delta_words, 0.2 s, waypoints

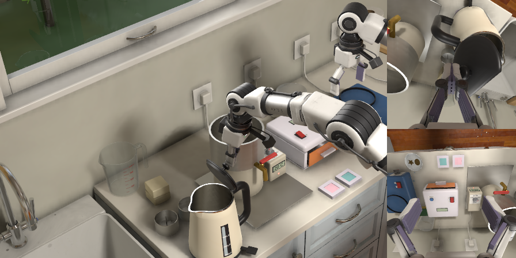R 371 1021 1566, 0 100 0, -79 0 -62, 96. L 24 1114 1376, -18 98 11, -51 0 -86, 0. Camera 1397, -4 59 81, 100 7 0

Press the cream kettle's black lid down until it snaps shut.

R right 0 L left 31 down 3 near 25 tipaway 0
